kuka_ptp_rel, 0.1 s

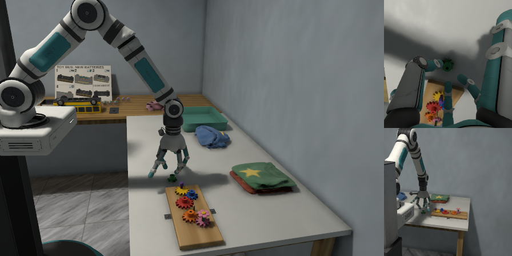R joints -2 37 107 -1 35 29, 574 18 58, 0 -1 -100, 90 -45 1, 44, tips 0 -30 147, 113 -37 129, 17 24 146, -17 24 146, -113 -37 129. Torso joints 652. Camera 536 -948 589, 11 93 -35, 99 -10 4

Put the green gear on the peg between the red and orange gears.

GRIP(43.9)
